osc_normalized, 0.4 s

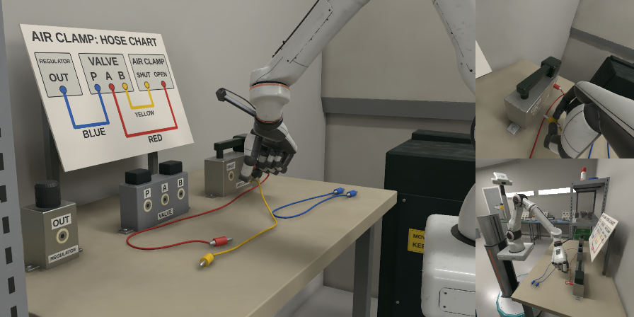R 607 -277 40, 30 2 -95, -7 -100 -5, 1, tips 27 49 154, 26 79 157, 9 64 88, -14 62 78, -32 60 71. Base. Camera 190 891 338, 35 -92 -19, -93 -36 0

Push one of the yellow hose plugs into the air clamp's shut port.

[-0.002, 0.003, 0.001, 0.000, 0.000, 0.000, 1.00, 0.000, 0.000, 0.000, 0.000, 0.000, 0.000, 0.000, 0.000, 0.008, 0.000, 0.000, 0.000, 0.003, 0.001, 0.007, 0.000, 0.000, 0.000]
